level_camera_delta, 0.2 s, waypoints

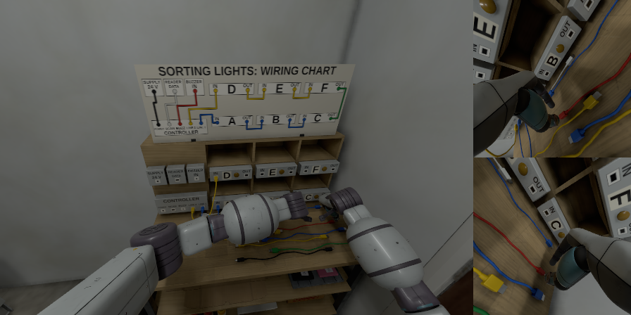R 461 645 599, 47 88 6, -13 0 99, 9, tips 21 37 153, 23 79 155, 9 54 93. L 105 646 561, -46 88 -5, 10 0 -99, 8, tips 21 -38 153, 24 -78 155, 9 -55 93. Base. Head 0 29. Camera 695, 0 48 88, 100 0 0

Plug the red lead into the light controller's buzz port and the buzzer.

R500502499501499500501t500500500i500500500m500500499 L500502499501501500501t501500500i500500500m500500500 B500500500
